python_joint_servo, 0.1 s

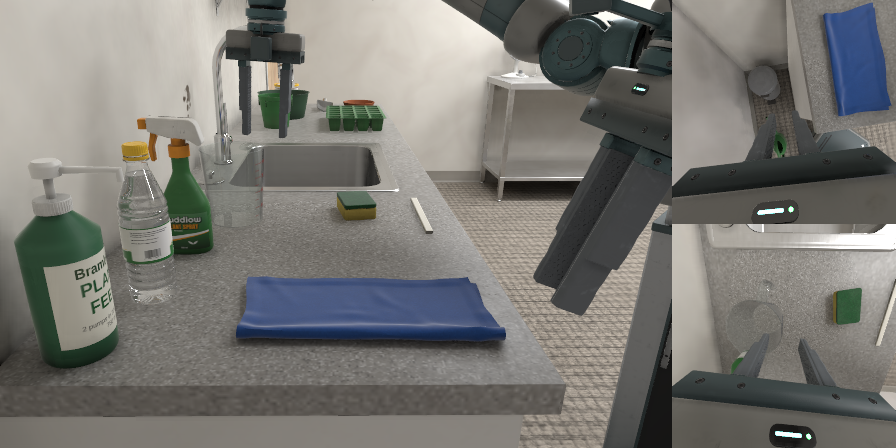R joints 15 118 -25 103 -67 74 -37, 395 -664 182, 4 -4 -100, -62 78 -6, 55. L joints 98 21 -85 108 -94 80 -138, 587 -41 164, 24 -25 -94, -73 -69 0, 30. Torso joints 707. Camera 978 90 354, -67 -66 -35, -70 71 0
right.servo_j([0.259, 2.068, -0.433, 1.803, -1.174, 1.299, -0.654])
right.gripper.move(0.055)
left.servo_j([1.707, 0.361, -1.477, 1.885, -1.644, 1.399, -2.410])
left.gripper.move(0.030)
torso.move(0.707)

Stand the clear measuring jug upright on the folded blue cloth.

right.servo_j([0.243, 2.041, -0.465, 1.802, -1.216, 1.253, -0.623])
